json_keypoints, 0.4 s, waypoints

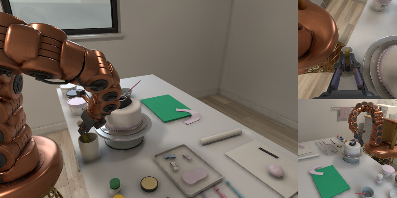R 292 24 119, -28 56 -78, 90 44 -1, 12. Camera 199 -682 550, 42 81 -41, 89 -46 1
{"arm": {"points": [325.6, -42.5, 212.9, 277.3, 17.3, 119.3, 306.3, 31.5, 119.0]}}

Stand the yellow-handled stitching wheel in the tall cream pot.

{"arm": {"points": [325.6, -44.0, 208.2, 283.2, 18.2, 114.2, 301.2, 26.9, 114.0]}}
